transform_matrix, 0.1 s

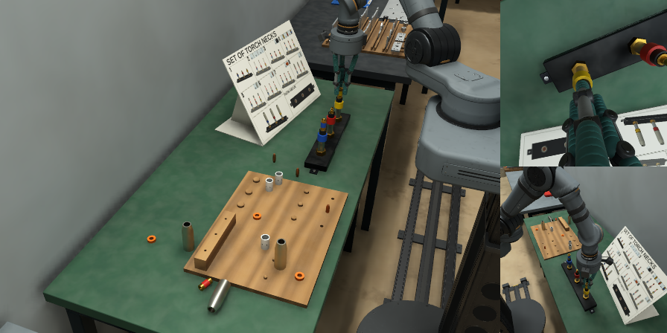R 430 -346 138, 0 0 -100, -35 94 0, 15. Base. Camera 165 1161 892, 29 -76 -58, -93 -36 0
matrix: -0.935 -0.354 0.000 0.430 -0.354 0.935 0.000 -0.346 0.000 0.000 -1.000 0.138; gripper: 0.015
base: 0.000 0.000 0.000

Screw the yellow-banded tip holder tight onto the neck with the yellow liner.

matrix: -0.990 0.139 0.000 0.430 0.139 0.990 -0.001 -0.346 0.000 -0.001 -1.000 0.138; gripper: 0.000
